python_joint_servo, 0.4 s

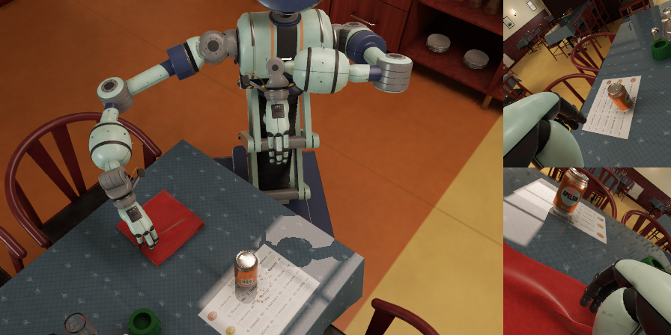R joints 46 71 -48 83 95 -55 -30, 558 -471 36, -1 0 -100, 85 52 -1, 40, tips 15 20 124, 24 75 125, 6 75 125, -10 40 66. L joints 113 8 -85 107 77 -97 98, 444 -86 287, 0 0 -100, -100 0 0, 96, tips 15 12 123, 21 -106 124, 4 -106 125, -13 -107 122. Torso joints 293. Camera 1411 -251 1384, -63 7 -78, 10 99 1
right.servo_j([0.807, 1.242, -0.844, 1.451, 1.651, -0.957, -0.523])
right.gripper.move(0.040)
right.move_thumb(0.015, 0.020, 0.124)
right.move_index(0.024, 0.075, 0.125)
right.move_middle(0.006, 0.075, 0.125)
right.move_ring(-0.010, 0.040, 0.066)
left.servo_j([1.969, 0.132, -1.481, 1.876, 1.339, -1.700, 1.717])
left.gripper.move(0.096)
left.move_thumb(0.015, 0.012, 0.123)
left.move_index(0.021, -0.106, 0.124)
left.move_middle(0.004, -0.106, 0.125)
left.move_ring(-0.013, -0.107, 0.122)
torso.move(0.293)

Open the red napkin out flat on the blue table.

right.servo_j([0.783, 1.236, -0.845, 1.439, 1.656, -0.933, -0.542])
right.gripper.move(0.028)
right.move_thumb(0.015, 0.026, 0.124)
right.move_index(0.023, 0.071, 0.125)
right.move_middle(0.006, 0.071, 0.125)
right.move_ring(-0.010, 0.040, 0.065)
left.servo_j([1.969, 0.132, -1.481, 1.878, 1.339, -1.700, 1.719])
